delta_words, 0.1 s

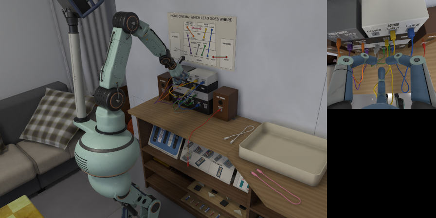R 79 653 1696, 42 77 48, 25 41 -87, 22, tips 0 -19 133, 17 9 132, -16 10 133. Base. Camera 923, -3 45 89, 100 7 0

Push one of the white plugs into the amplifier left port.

R right 29 down 12 near 44 tipnear 4 ccw 3 tipleft 3 open 1t500499500i500500500m500500500 B500500500
